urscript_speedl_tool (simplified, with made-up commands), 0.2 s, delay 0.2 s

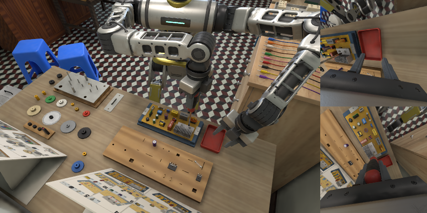R 98 490 422, 0 100 -1, 65 0 76, 29. L 212 622 356, -31 94 15, 64 32 -70, 50. Base. Camera 673, -2 77 64, 100 2 0

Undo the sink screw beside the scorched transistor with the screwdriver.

right: speedl(in_tool([0.050, -0.024, 0.001, 0.01, -0.02, 0.74]), a=5)
right: rq_move(254)
left: speedl(in_tool([0.000, 0.000, 0.000, 0.00, 0.00, 0.00]), a=5)
left: rq_move(140)
set_base([0.000, 0.000, 0.00])
